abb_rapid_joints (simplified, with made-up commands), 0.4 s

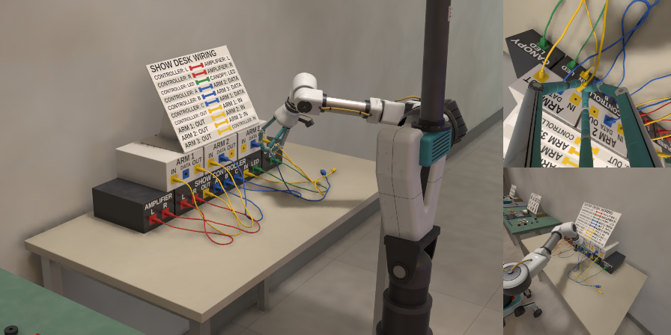R joints 62 61 -58 101 55 -74 -59, 719 -423 147, 54 -6 -84, -7 99 -11, 7, tips 0 -20 197, -2 0 197, -8 0 200. Torso joints 351. Base. Camera -568 1484 940, 54 -76 -35, -81 -58 1
MoveAbsJ [62.2,61.1,-57.6,101.2,55.0,-73.6,-59.0], v10, fine, tool0;
g_MoveTo 6.7;
Set_thumb [0.0,-19.8,197.4];
Set_index [-1.7,0.0,196.9];
Set_middle [-7.8,-0.2,200.3];
Set_torso [351.0];
Set_base [0.0,0.0,0.0];

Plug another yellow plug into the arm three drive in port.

MoveAbsJ [63.0,57.6,-58.3,96.9,55.2,-72.1,-63.0], v80, fine, tool0;
g_MoveTo 26.0;
Set_thumb [0.0,-3.1,192.1];
Set_index [-22.9,-12.9,184.8];
Set_middle [23.4,-14.1,184.2];
Set_base [0.1,0.1,0.0];
